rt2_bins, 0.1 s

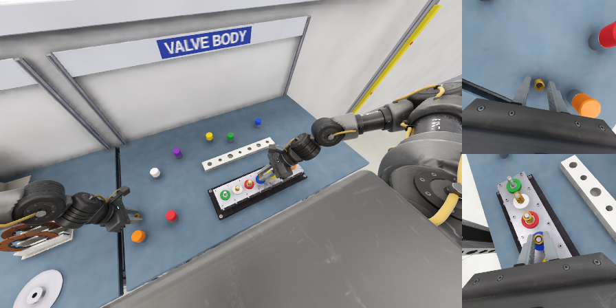R 348 -283 79, 16 59 -79, 97 -26 0, 18. L 429 235 21, 7 -27 -96, -97 -25 0, 33. Base. Camera 118 -32 653, 54 -26 -80, -43 -90 0

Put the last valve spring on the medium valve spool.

0 128 128 128 128 128 128 255 128 128 128 128 128 128 177 128 128 128
